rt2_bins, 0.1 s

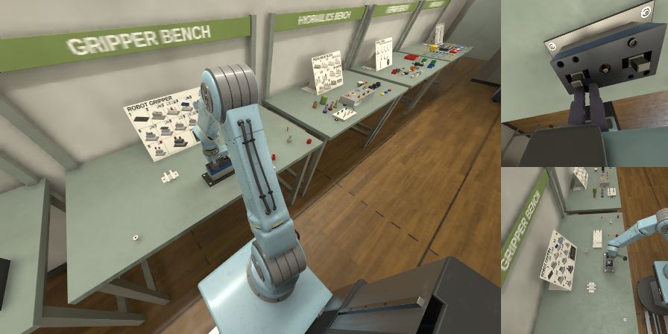R 528 -68 97, 0 0 -100, -10 -99 0, 7. Base. Camera 3 135 665, 54 -42 -73, -62 -78 0

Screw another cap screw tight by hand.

0 128 128 128 127 128 90 255 128 128 128
